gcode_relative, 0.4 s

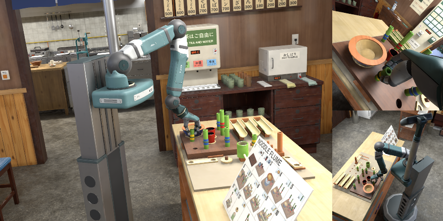R 279 311 92, -8 9 -99, 73 68 0, 16, tips 15 31 124, 24 62 125, 7 61 125. Base. Camera 880 -1406 736, -38 88 -27, 92 37 -8

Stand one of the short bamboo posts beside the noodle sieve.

G91 G1 X-1.7 Y0.6 Z-8.7 A-0.4 B-1.6 C2.9 S1.3
